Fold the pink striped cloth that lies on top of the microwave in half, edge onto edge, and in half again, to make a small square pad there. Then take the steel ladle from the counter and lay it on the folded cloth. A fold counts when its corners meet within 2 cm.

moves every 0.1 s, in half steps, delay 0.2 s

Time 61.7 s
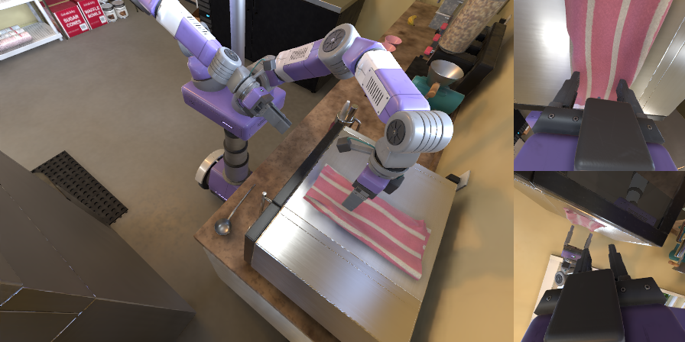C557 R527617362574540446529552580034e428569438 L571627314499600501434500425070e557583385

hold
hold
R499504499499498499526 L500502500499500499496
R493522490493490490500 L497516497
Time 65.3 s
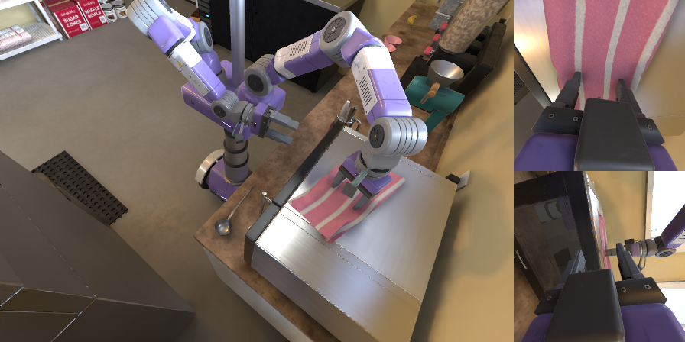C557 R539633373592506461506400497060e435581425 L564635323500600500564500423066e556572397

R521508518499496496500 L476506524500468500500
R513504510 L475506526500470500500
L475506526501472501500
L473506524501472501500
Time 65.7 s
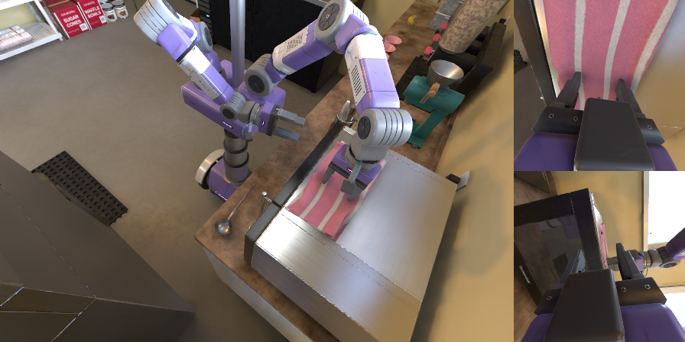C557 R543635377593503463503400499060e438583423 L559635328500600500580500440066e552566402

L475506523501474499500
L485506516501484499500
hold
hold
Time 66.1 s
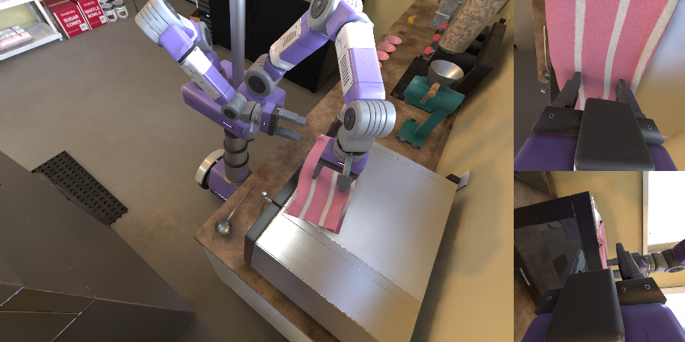C557 R543635378593503463503400499060e438583423 L555635332501600500589500454066e547562405

hold
hold
R521500493 L500486500
R544500484 L501466501499500501490
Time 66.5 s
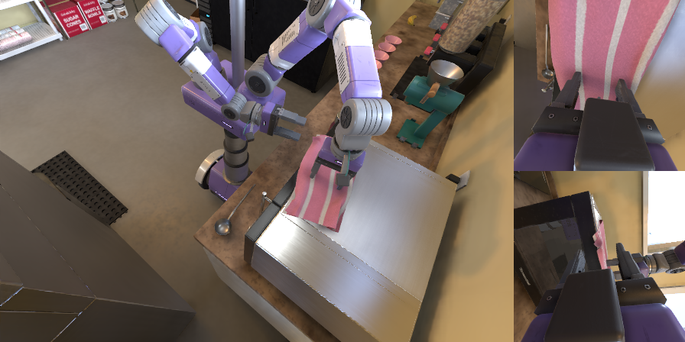C557 R543635378593503463503400499060e438583423 L554635333500600500589500455066e547562405

R549500481 L510456510494500503466
R544500484500500500496 L519460521489500506500
R534500488 L520472528480498511500
R523500491500500500492 L524484530473498513500
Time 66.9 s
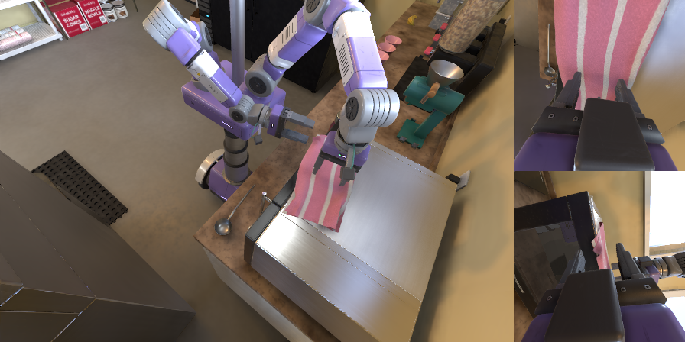C557 R553635374593503463503400499060e446586421 L557627335498600496589500455044e541557410

R516500493 L531490531470498513500e417476516
R510500496500500500460 L534490534469498514500e434486508
R504500499500500500460 L534490534469498514500e455492503
R503500500500502500462 L534490534469498514500e473496499
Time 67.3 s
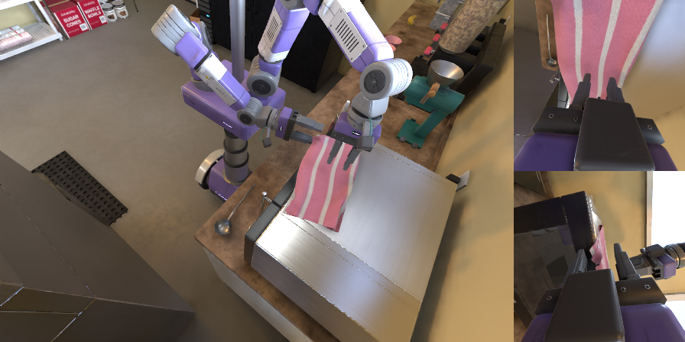C557 R557635372593503464503400499045e449587420 L562625341489597477590500457032e524552414

L536490535469498514500e487500496
L534490537470498516500e499502493
L533490535470498516500e508506489
L533490535469498514500e518506487
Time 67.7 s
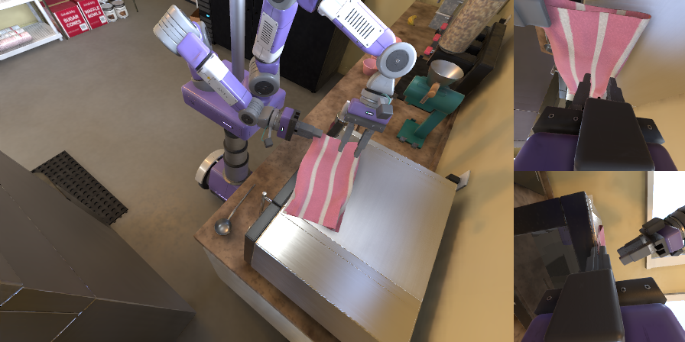C557 R557635372593503463503400499002e450587420 L570622349480587454591499459032e520551413

L530492532469498514500e528506488
L527496529470498513500e537506497
L523506525476500510500e540506503
L517516522483500509500e538506504
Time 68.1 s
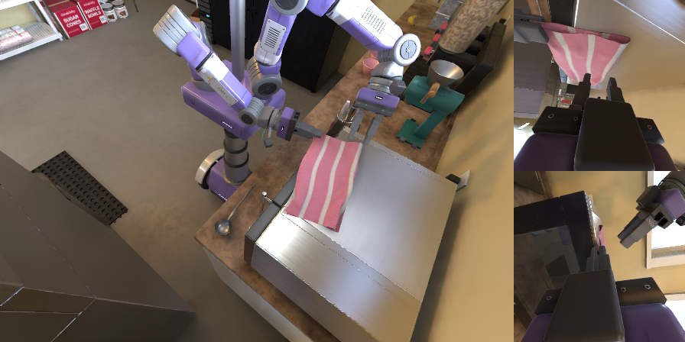C557 R557635372593503463503400499002e450587420 L577620357473571435592500461032e526553411

L510522515487498507500e531504505
L504520510490498504500e524504507
L501512504
hold
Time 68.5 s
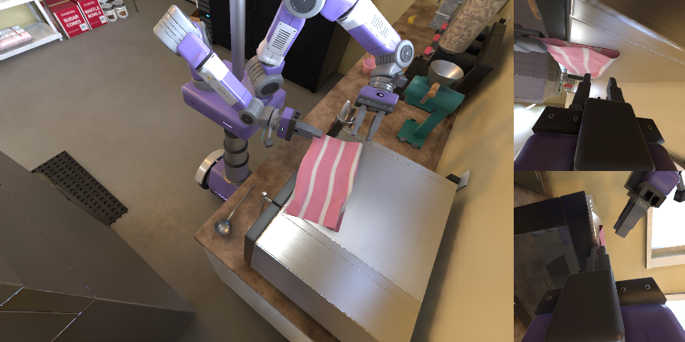C557 R557635372593503463503400499002e450587420 L581624361469559426592500462032e533554412

hold
L499516499500500500497
L499530499
R500496500 L500532500e517504500
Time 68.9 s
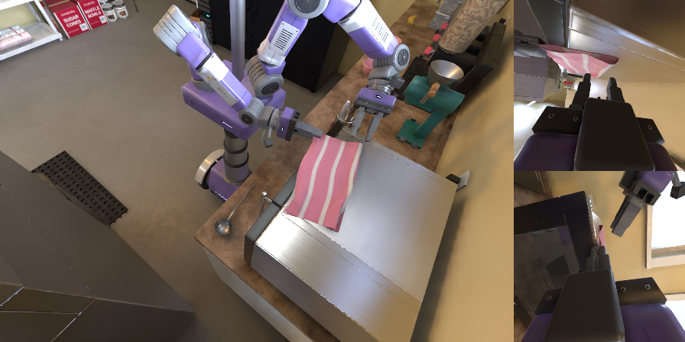C557 R557635372593503463503400499002e450587420 L581625361469559425592500462032e534554413

R500490500 L500526500e514504500
R500486500 L500520500e511504503
R500486500 L499516499e510504501
R500486500 L500512500
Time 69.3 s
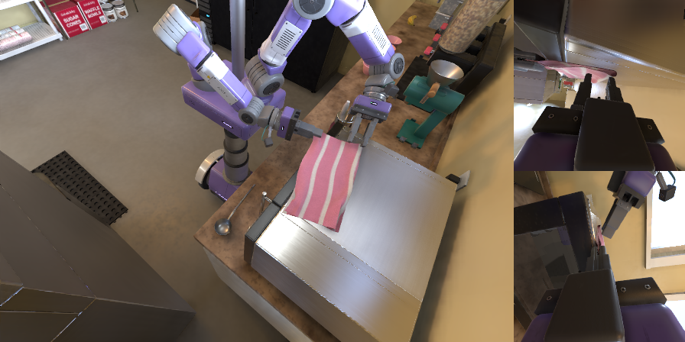C557 R557633372593503463503400499002e449586421 L580632361469559425592500462029e537555414

R501490499 L500510500
R507494496
R510496496 L500510500503500500490
R511500494 L500510500503500500490
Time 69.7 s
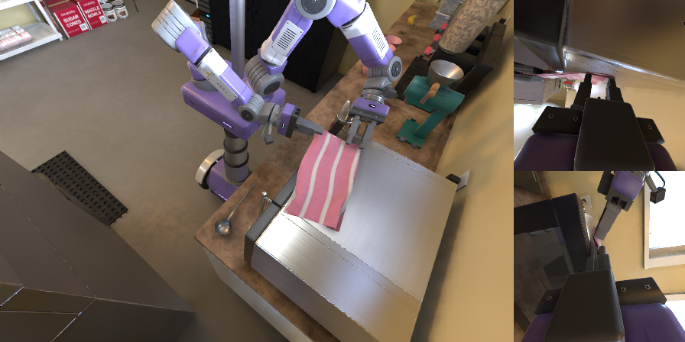C557 R558631372593503463503400499002e449585421 L580633361469558425592500462029e538555414

R514502494 L500510500503500500490
R511502494
L501510499504500499490
R503500497 L501510499504500499490
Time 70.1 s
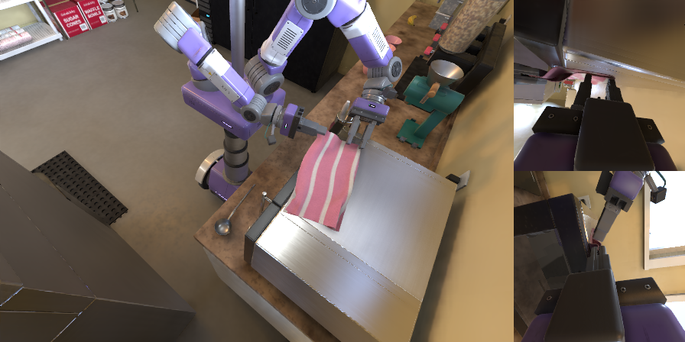C557 R560631371593503463503400499002e451586421 L580633361469558425592500462020e539555414

L500510500503500500494
L500510500501500499495
hold
hold
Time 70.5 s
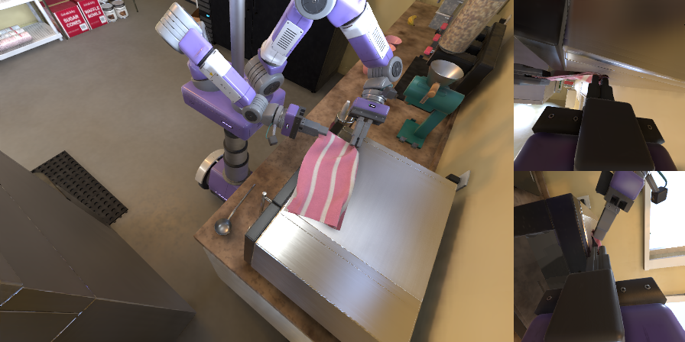C557 R560630371593503463503400499002e451586421 L580633361469558425592500462004e539555414

hold
hold
R501502499
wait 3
R499494493516500496500 L496500493508500497500
R496486484530502490500 L493490487516500496500e457500461
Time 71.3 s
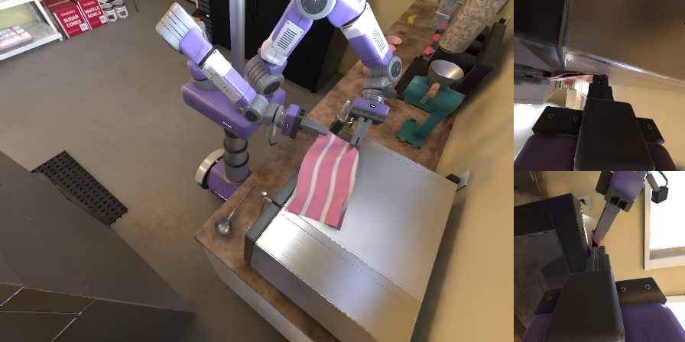C557 R560631371593503463503400499002e451586421 L580633361469558425592499462004e538555414

R491480480534504488500 L490480482516500493500
R490478482534504488500 L491476480516500493500
R491476483532504487500 L491470480514500494500
R493474482534504486500e474514492 L491468480513500493500
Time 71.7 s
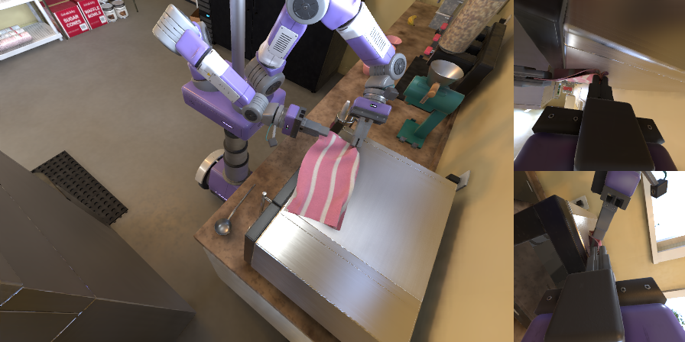C557 R559627368592505462496403478002e447587420 L579630358471566431592500462004e529555405

R491472477534506486500e473514493 L490466476513500493500
R488470475532506487500e475512495 L488464472514500494500
R487466473532504487500e477512495 L488460472514500494500
R487464473534504486500e477514495 L488458472513500493500
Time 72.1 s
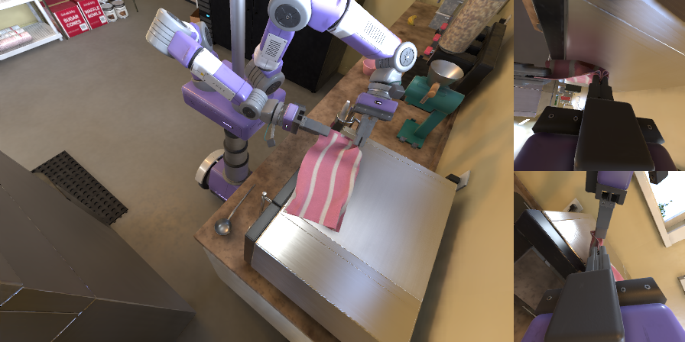C557 R557620362591505459483414452002e442590418 L576621352475576439592499462004e519557399

R487460470534504486500e477520492 L486456469513500493500
R486458466532504487500e479524490 L483454463513500496500
R484456465532506487500e484524490 L483454461513500496500
R483456463534506486500e489524492 L484456462513500493500e490502496
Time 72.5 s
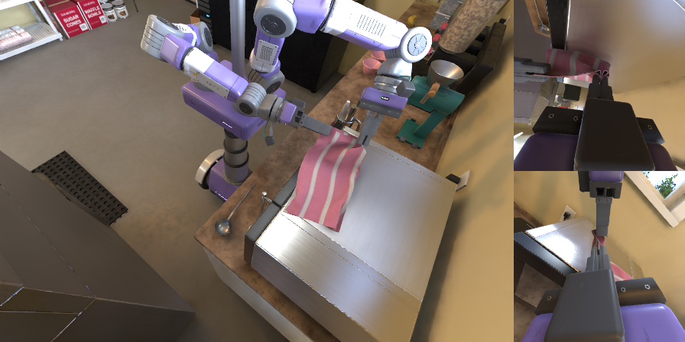C557 R554611356590507458474432432002e437594417 L573611345479583448592499462004e513559395

R483458463532506484500 L484458462513500493500e494502497
R483462461531506486500 L481462459511500494500
R483470461532506484500 L481470459514500494500
R483478461532506484500 L481478459514500494500
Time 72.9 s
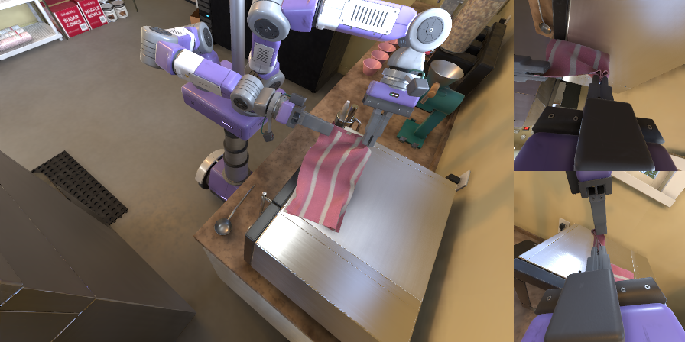C557 R550602347589508456464454419002e435598415 L569602337484588456592498462004e512560393

R481486462532506484500 L483486461513500493500
R481494465532506484500 L483496463513500493500
R483506466531506486500 L481508465511500494500
R484516468531506486500 L483518466513500496500
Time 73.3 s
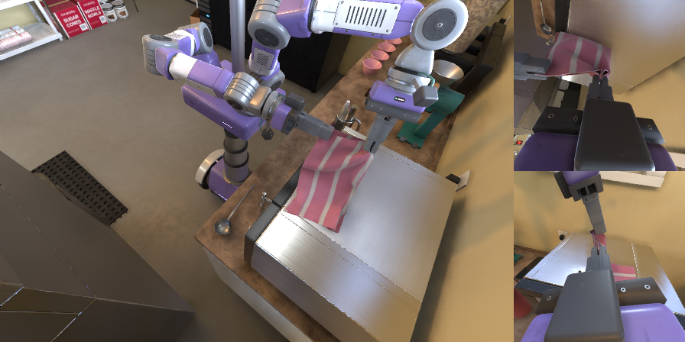C557 R546599339588509454456481412002e437602413 L565598328488594467592498461004e513563389

R484524468532506484500 L484524468514500494500
R484530470532506484500 L486528472513500493500
R484532473532506484500 L484534476513500493500
R483534475532506484500 L486536477513500493500
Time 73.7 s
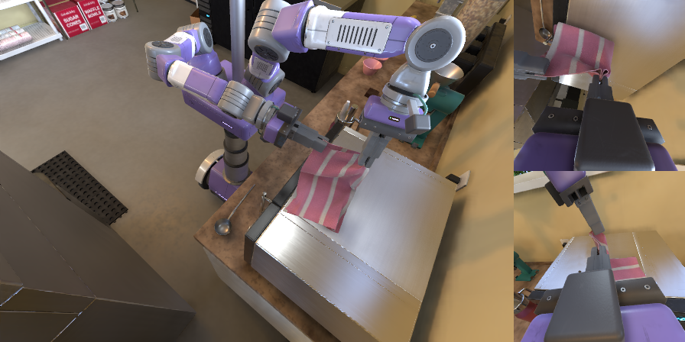C557 R543604332587510452451508413002e438607412 L562603321492597477592498461004e512569382

R486536477532506484500 L487536476513500493500
R489536477531508483500 L489534477513498493500
R489534480531508483500 L490534482514498494500
R489528483528506486500 L490530485513500496500
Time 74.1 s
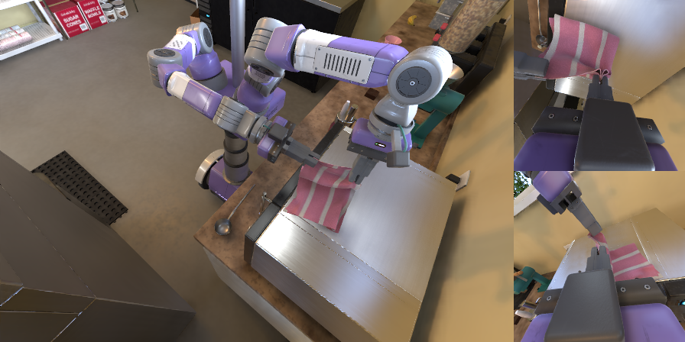C557 R540610327586511451450532420002e438611411 L559611316497599485592497461004e511575376

R493516490517504491500 L494516492
L497506497501500499500
R501500501
R501500501500500500500
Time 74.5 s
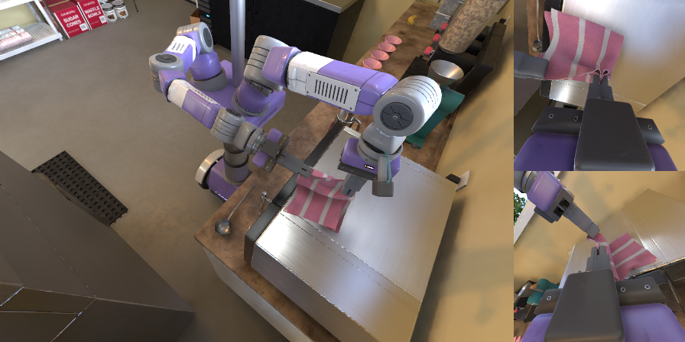C557 R538616324585512449451549429002e438613410 L557616314500600493592497462004e511578373

hold
hold
hold
R497504494513502493500 L497504497503500497500
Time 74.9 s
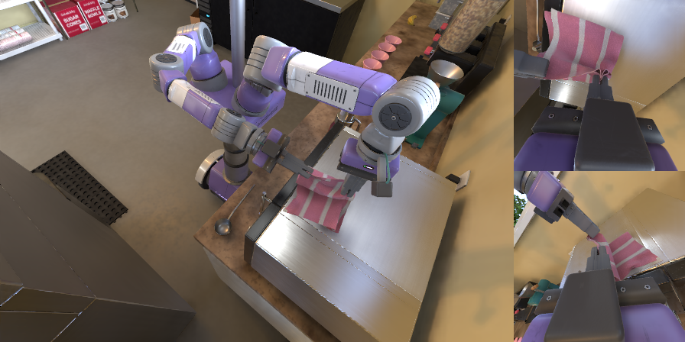C557 R538616324585512449450549429002e438613410 L557616314500600493592497462004e511578373

R491508486528506486500 L494510492506500494500
R489512480531508483500 L491514486507500493500
R489514477530508484500 L491516483507500493500
R489518477530508484500 L491518483507500493500
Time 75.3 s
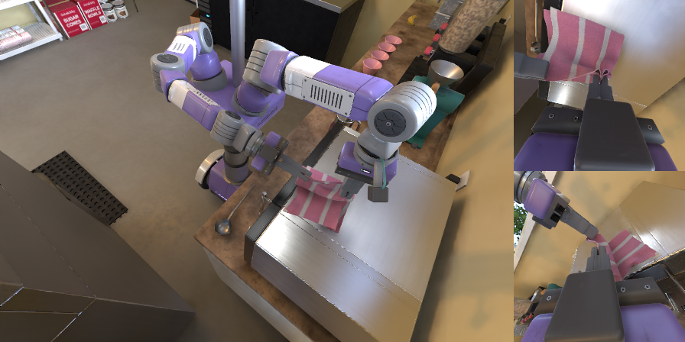C557 R536617322585513448453564439002e439613410 L556617312504600496592495462004e510581371

R487516479531508483500 L491520486507500493500
R487520479531508483500 L490520485507500496500
R487522479530510484500 L490520485507500496500
R489524480528510483500 L491522483507498493500
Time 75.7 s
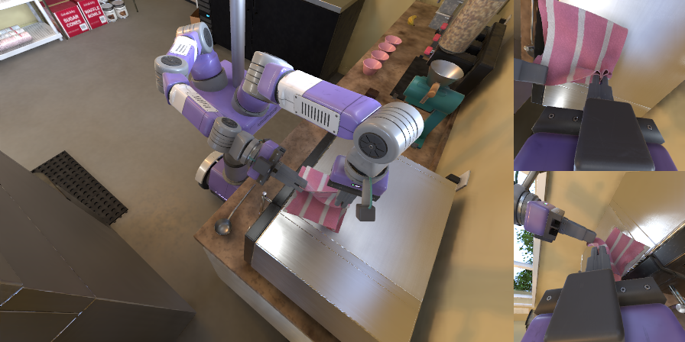C557 R533622316583515446460584462002e442615410 L554622308509600502592493461004e511585368

R489524480530508481500 L491524486507498493500
R487524482530508481500 L491522489506500494500
R490522485528510483500 L494520489506500494500
R493520487528510483500 L494518489507500493500
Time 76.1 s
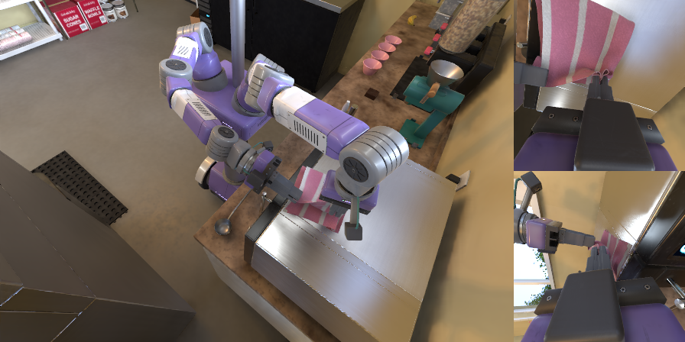C557 R531626313582516445470594482002e444617409 L552627305513599507592490462004e511590365

R493516490528510483500 L496516490507500493500
R494508494517506489500
R497502497 L500502500
hold
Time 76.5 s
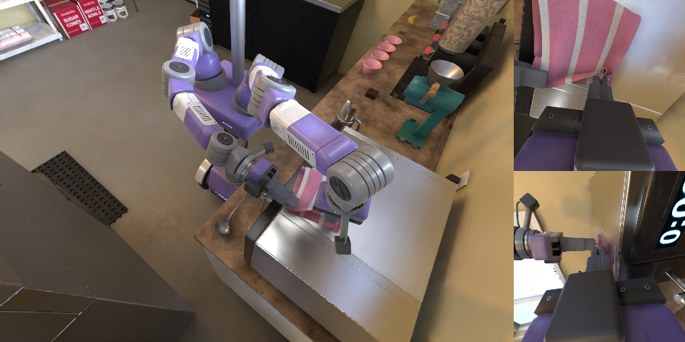C557 R530630310580517443480598502002e445618409 L551630303517598512592488461004e513594363

hold
hold
hold
L500500500500500500537
hold
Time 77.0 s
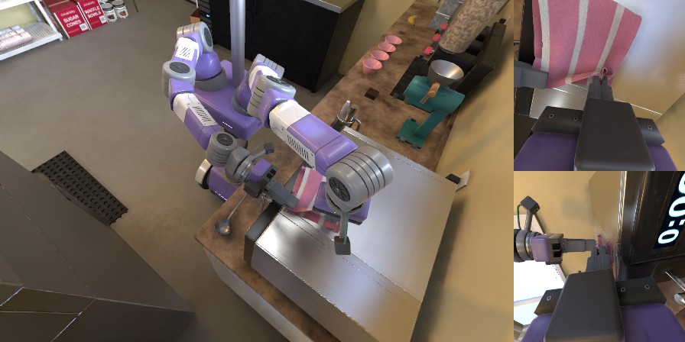C557 R530630311580517443480598501002e445618409 L551630304517598511592488462004e513594363

hold
hold
hold
hold
hold
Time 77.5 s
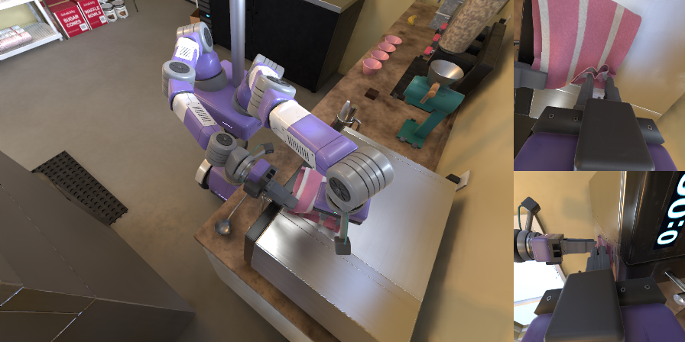C557 R530630310580517442480598501002e445618409 L551630304517598511592488462041e513594363

hold
R500500500
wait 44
L500498497496500501500
L499494493492500503500
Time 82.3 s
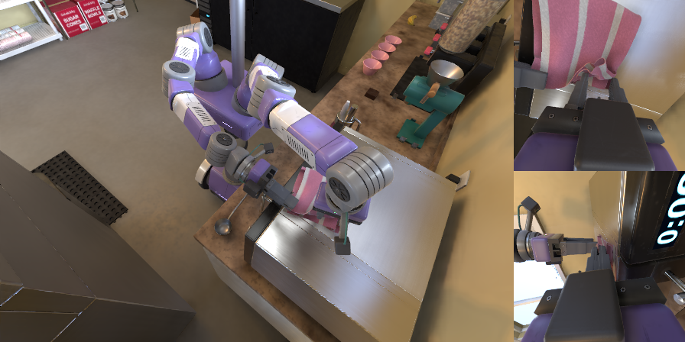C557 R530630310580517442480598501002e445618409 L551630304517598511592488461041e513594363

L498486487486502506500
L500480483482502507500
L503474483477502509500e492478511
L501468487476504510500e487472516
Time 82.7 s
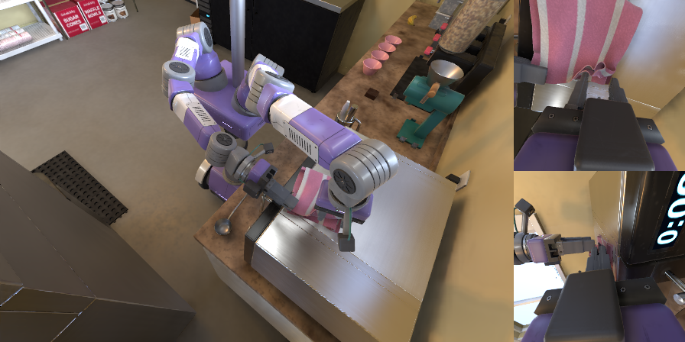C557 R530630310580517442480598501002e445618409 L551627301513599501592488462041e512591365

L501466496477504509500e483464520
L503466503480502509500
L506474508484502507500
L506482511490502504500
